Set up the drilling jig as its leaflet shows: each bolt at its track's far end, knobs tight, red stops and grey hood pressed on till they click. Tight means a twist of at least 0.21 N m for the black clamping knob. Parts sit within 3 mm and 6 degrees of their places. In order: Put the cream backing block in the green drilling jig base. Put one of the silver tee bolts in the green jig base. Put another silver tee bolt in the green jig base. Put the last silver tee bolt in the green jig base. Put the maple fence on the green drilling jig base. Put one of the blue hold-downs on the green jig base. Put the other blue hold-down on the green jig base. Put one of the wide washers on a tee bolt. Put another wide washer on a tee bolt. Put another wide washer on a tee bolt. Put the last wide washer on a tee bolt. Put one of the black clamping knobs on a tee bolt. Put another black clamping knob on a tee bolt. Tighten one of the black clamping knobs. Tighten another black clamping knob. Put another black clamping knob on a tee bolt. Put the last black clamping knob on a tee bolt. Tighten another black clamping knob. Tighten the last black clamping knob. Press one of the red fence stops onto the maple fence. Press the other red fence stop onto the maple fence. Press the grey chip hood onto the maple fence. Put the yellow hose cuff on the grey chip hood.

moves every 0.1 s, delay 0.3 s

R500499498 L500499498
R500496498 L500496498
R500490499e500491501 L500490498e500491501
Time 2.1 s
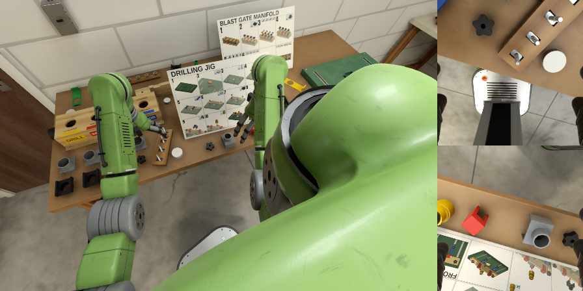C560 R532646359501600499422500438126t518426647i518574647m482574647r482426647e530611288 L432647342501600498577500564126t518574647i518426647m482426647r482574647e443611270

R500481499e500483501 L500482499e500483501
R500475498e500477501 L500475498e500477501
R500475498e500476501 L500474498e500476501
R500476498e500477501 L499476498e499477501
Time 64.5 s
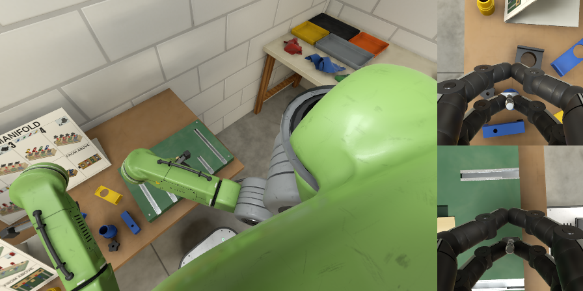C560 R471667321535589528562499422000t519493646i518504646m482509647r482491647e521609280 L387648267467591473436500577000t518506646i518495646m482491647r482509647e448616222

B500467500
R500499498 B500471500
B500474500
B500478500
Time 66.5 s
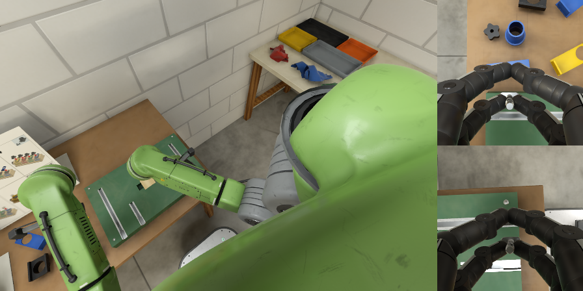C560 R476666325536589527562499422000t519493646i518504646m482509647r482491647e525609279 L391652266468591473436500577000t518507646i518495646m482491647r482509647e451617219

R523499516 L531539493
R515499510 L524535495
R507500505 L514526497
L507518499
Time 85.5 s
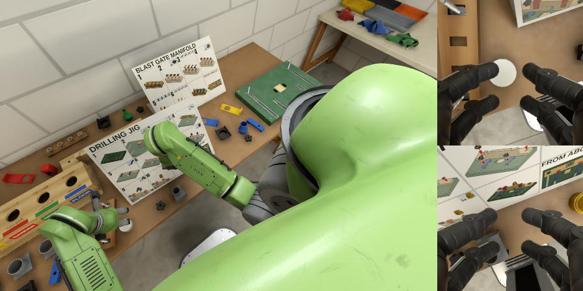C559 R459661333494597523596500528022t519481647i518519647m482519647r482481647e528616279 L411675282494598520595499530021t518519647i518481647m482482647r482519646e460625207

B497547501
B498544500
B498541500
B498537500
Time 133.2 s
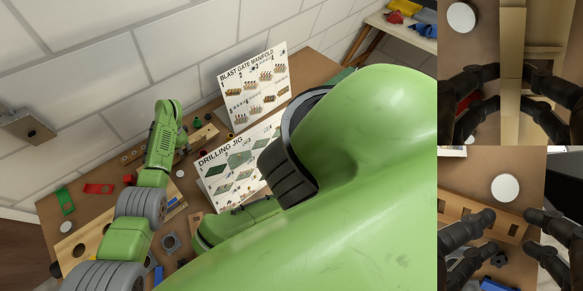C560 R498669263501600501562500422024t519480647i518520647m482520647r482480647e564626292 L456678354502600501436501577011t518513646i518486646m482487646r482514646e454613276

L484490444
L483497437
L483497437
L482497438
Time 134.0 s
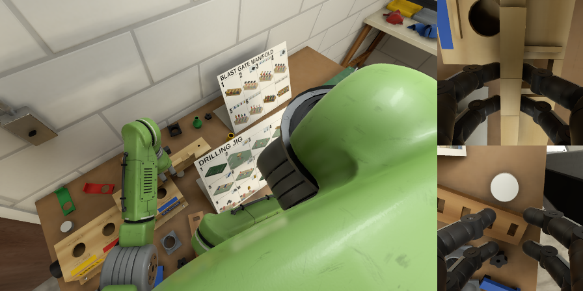C560 R498669264501600501562500422024t519480647i518520647m482520647r482480647e564626293 L446665319502600502436500577011t518513646i518486646m482487646r482514646e451624244

L489500436
L490499436
L490498436499501500500
L489498437
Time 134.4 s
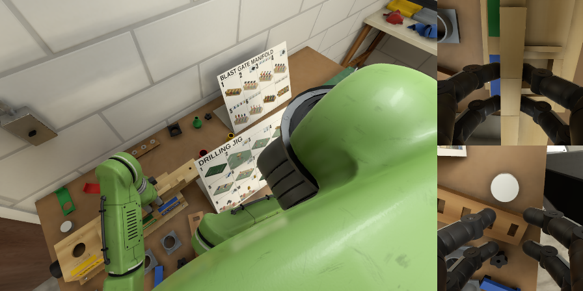C560 R498669264501600501562500422024t519480647i518520647m482520647r482480647e564626293 L440665293502600502436500577011t518514646i518486646m482487646r482514646e452625219

Re500499500 L490498439e528493452
L491498448499500501500
L492499458
L494498472
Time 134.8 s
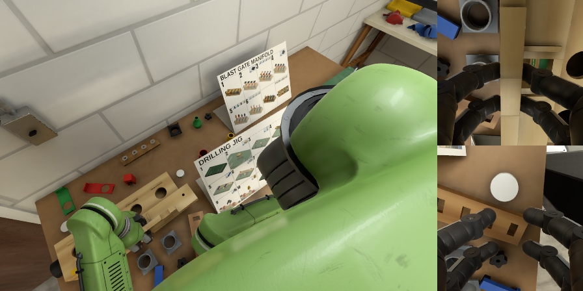C559 R498669264501600501562500422024t519480647i518520647m482520647r482480647e564626293 L436664267503600502436500577011t518514646i518486646m482487646r482514646e459622195

L497498484
L499499493
hold
L500499499
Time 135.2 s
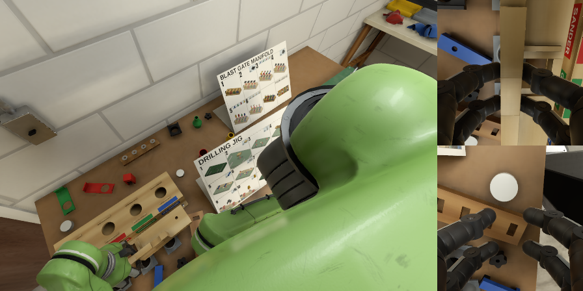C559 R498669264501600501562500422024t519480647i518520647m482520647r482480647e564625294 L432663248502600502436500577011t518514646i518486646m482487646r482514646e473619184

hold
hold
L500498500 B496496500
B490488500
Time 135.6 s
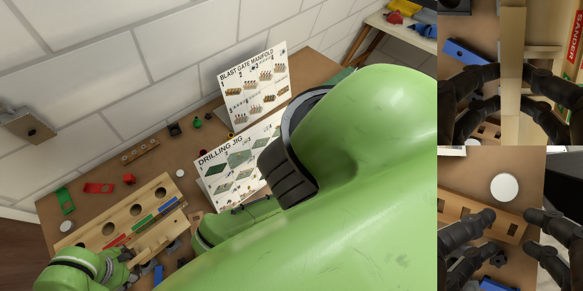C559 R498669264501600501562500422024t519480647i518520647m482520647r482480647e564625293 L432664247502600501436500577011t518513646i518486646m482487646r482514646e473619183

B484479501
B477471501
B471464501
B466457501
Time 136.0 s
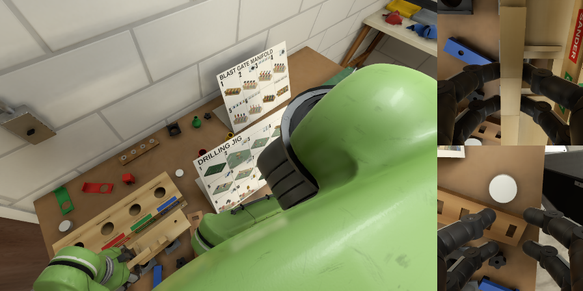C559 R499669264501600501562500422024t519480647i518520647m482520647r482480647e566625293 L433664247503600501436501577011t518513646i518486646m482487646r482514646e475619183

B462452501
B459449501
B458447501
B457446502
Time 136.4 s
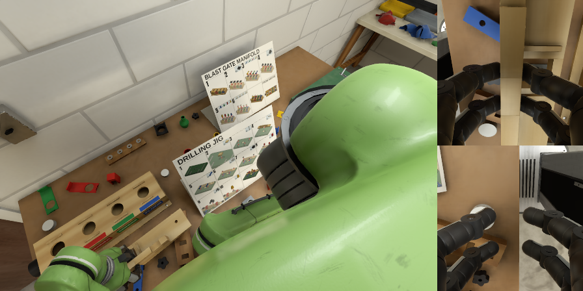C559 R499668264501600501562500422024t519480647i518520647m482520647r482480647e566625294 L433664247502600501436501577011t518513646i518486646m482487646r482514646e474619183

B458447502
B459449501
B462452501
B466457501
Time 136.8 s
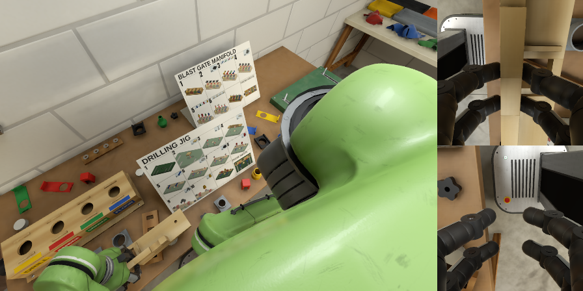C559 R498669264501600501562500422024t519480647i518520647m482520647r482480647e564625293 L432664247502600501436500577011t518513646i518486646m482487646r482514646e473619184

B471464501
B477471501
B483479501
Lt500471483m500540473r500459471 B490487500
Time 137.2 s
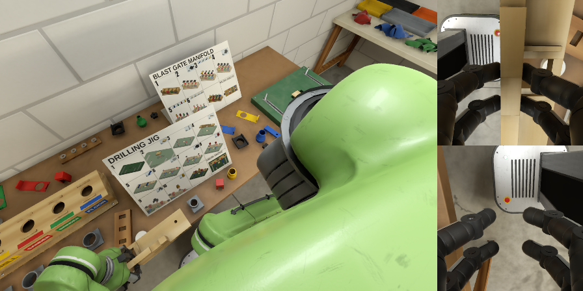C559 R497668264500600501562501422024t519480647i518520647m482520647r482480647e565625293 L432663247502600501436500577011t518513646i518486646m482487646r482514646e474619183

hold
B500497500
B500494500
Le497506501 B500488500
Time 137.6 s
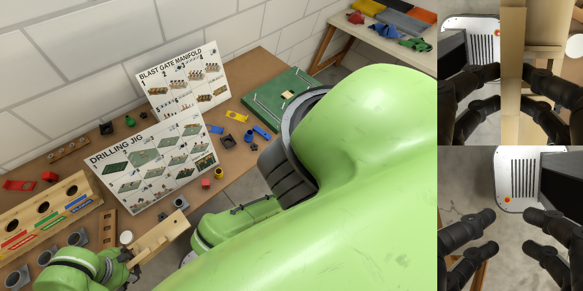C559 R497669264500600501562500422024t519480647i518520647m482520647r482480647e562625293 L431663247502600501436500577011t518514646i518486646m482487646r482514646e471619184

B500483500
B500478500
B500473500
Le499504502 B500469500
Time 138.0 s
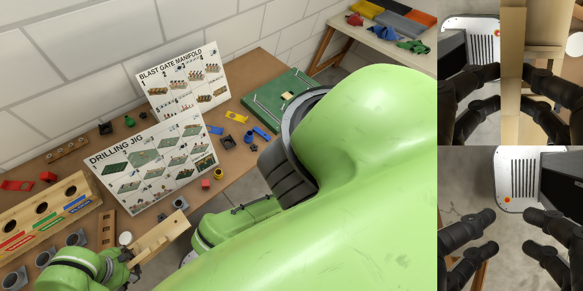C559 R499668264501600501562500422024t519480647i518520647m482520647r482480647e567625295 L433664247502600501436501577011t518514646i518486646m482487646r482514646e476620185

B500465500
B500462500
B500458500
B500455500
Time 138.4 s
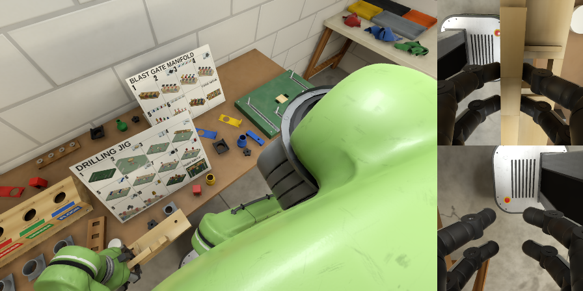C559 R498669264501600501562500422024t519480647i518520647m482520647r482480647e564625294 L432663247502600501436500577011t518514646i518486646m482487646r482514646e473620184

B500451499
B500447499
B500444500
B500442500
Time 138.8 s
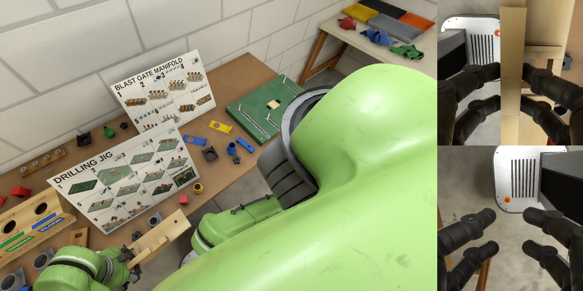C559 R498668264501600501562500422024t519480647i518520647m482520647r482480647e567625295 L432664247502600501436501577011t518514646i518486646m482487646r482514646e476620186

B500440500
B500437500
B500435500
B500434499
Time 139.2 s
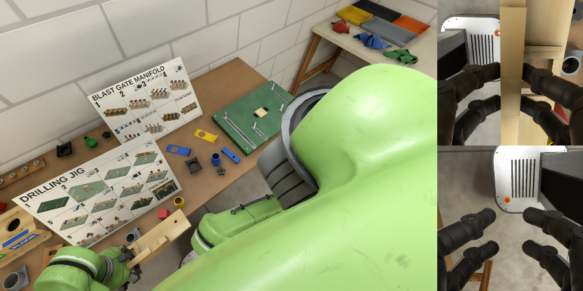C559 R498669264501600501562500422024t519480647i518520647m482520647r482480647e564625294 L432664247502600501436501577011t518514646i518486646m482487646r482514646e473620184

B500433499
B500433500
B500432500
B500432500
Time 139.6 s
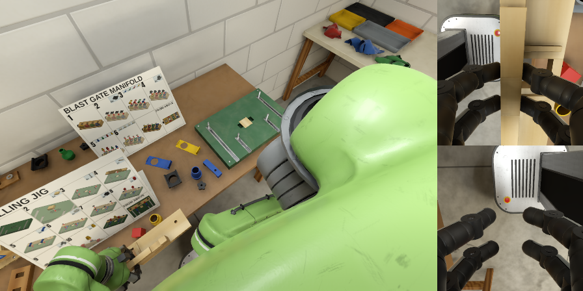C559 R498669264501600501562500422024t519480647i518520647m482520647r482480647e567625296 L432664247502600501436501577011t518514646i518486646m482487646r482514646e476620186

B500432499
B500433499
B500433500
B500435500
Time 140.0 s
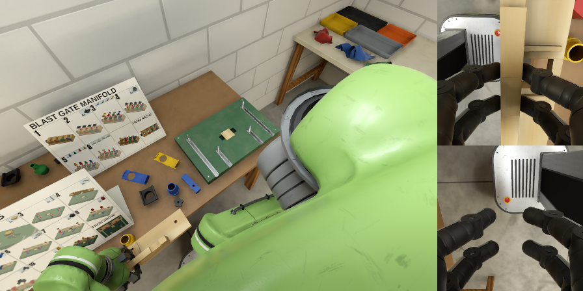C559 R498669264501600501562500422024t519480647i518520647m482520647r482480647e564625293 L432664247502600501436501577011t518514646i518486646m482487646r482514646e473620184

B500436500
B500438500
B500440500
B500443499
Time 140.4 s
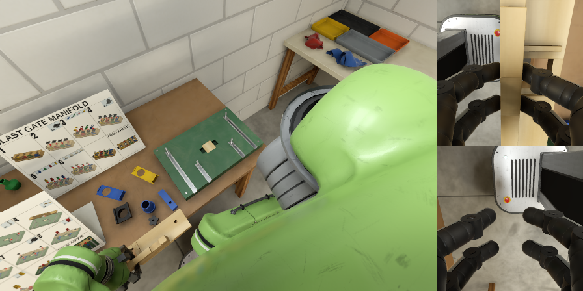C559 R498669264501600501562500422024t519480647i518520647m482520647r482480647e567625295 L432663247502600501436501577011t518514646i518486646m482487646r482514646e475620186

B500445499
B500448500
B500451500
B500455500
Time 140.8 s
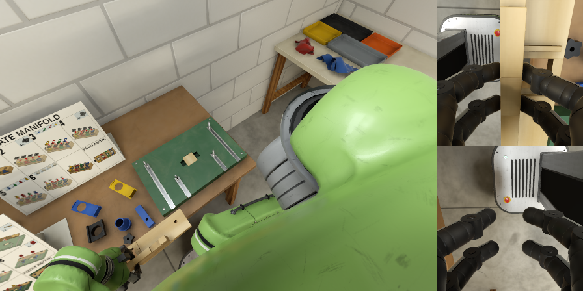C560 R498669264501600501562500422024t519480647i518520647m482520647r482480647e566625295 L432663247502600501436501577011t518514646i518486646m482487646r482514646e475620185

B500459500
B500463500
B500466500
B500470500
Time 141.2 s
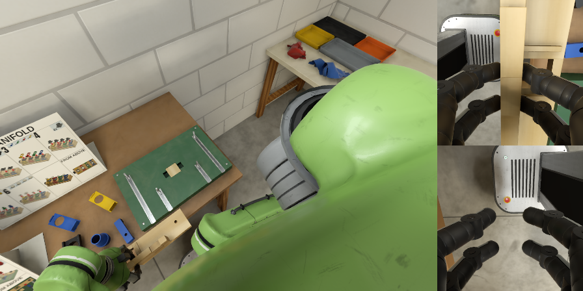C560 R497669264501600501562500422024t519480647i518520647m482520647r482480647e565625294 L432663247502600501436501577011t518514646i518486646m482487646r482514646e474620185

B500475500
B500480499
Lt500471484i500541472m500540474r500459470 B500484499
B500489500
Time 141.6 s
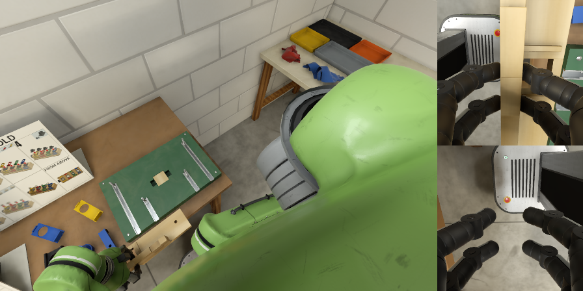C560 R498669264501600501562500422024t519480647i518520647m482520647r482480647e565625294 L432663247502600501436501577011t518514646i518486646m482487646r482514646e473620184

B500494500
hold
hold
hold
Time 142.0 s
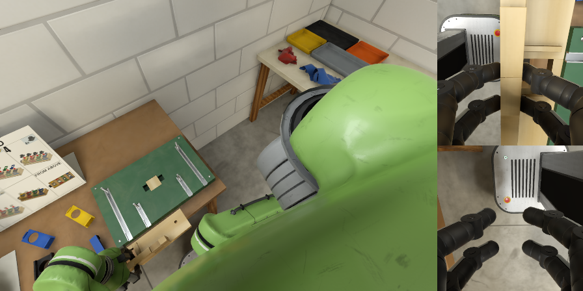C560 R497669264501600501562500422024t519480647i518520647m482520647r482480647e563625293 L432663247502600501436501577011t518514646i518486646m482486646r482514646e472620183

hold
hold
hold
L499498514
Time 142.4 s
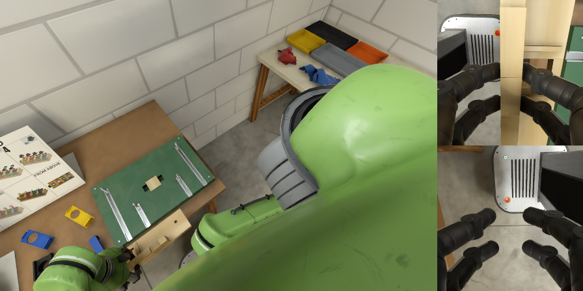C559 R498668264501600501562500422024t519480647i518520647m482520647r482480647e564625294 L432664247502600501436501577011t518514646i518486646m482486646r482514646e473620184

L497497529
L493496545
L490496556501500501500
L490497562
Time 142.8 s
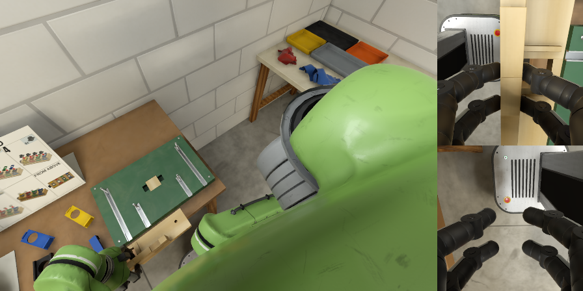C559 R498669264501600501562500422024t519480647i518520647m482520647r482480647e564625293 L432664249502600501436501577011t518513646i518486646m482486646r482514646e471621185

Re500501500 L493497564e475499553
L494495563502500501500
L494493563
L493494562
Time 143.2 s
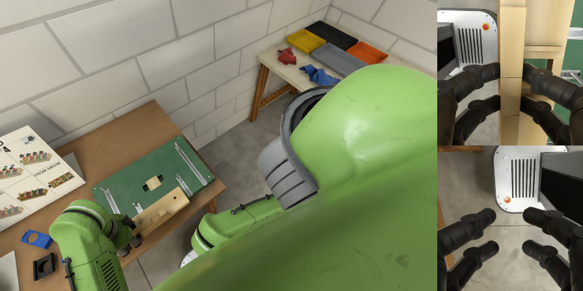C559 R498669264501600501562500422024t519480647i518520647m482520647r482480647e564625293 L428663274501600500436501577011t518513646i518486646m482486646r482514646e455624209

L492495561503500501500
L492495561
L492494560
L493495553
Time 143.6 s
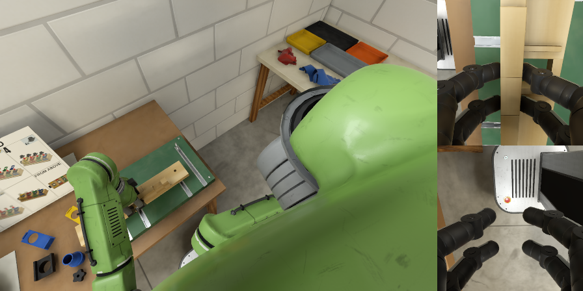C560 R498669264501600501562500422024t519480647i518520647m482520647r482480647e564626293 L425663297501600501436500577011t518514646i518486646m482486646r482513646e449624227

L494498544
L496504528503500501500
L498508513
L499507503502500501500
